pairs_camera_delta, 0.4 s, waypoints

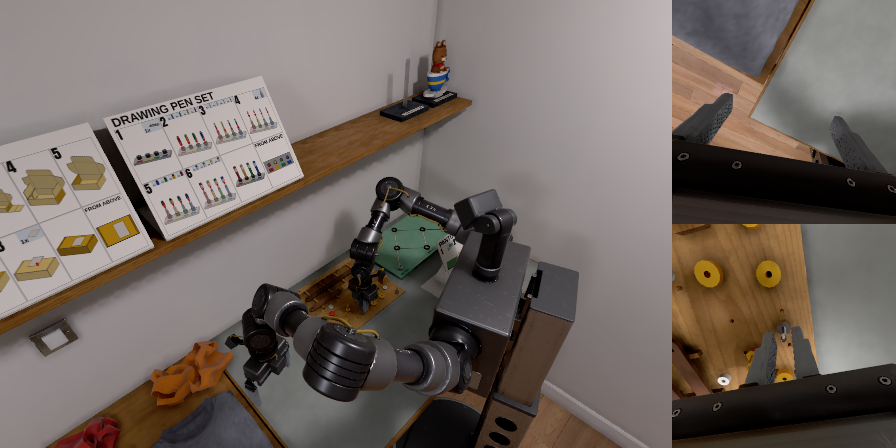R 104 322 1494, 4 80 59, 68 41 -60, 19. L -162 397 972, 4 80 59, 49 -53 69, 110. Base. Camera 1201, -4 -80 -59

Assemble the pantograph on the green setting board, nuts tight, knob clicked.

R: position x=+1 y=+12 z=+9 rotation rx=+0.0 ry=+0.0 rz=+0.1 | L: position x=+0 y=+0 z=+0 rotation rx=+0.0 ry=-0.1 rz=+0.0 | base forward=+0 left=+0 turn_left=+0.0
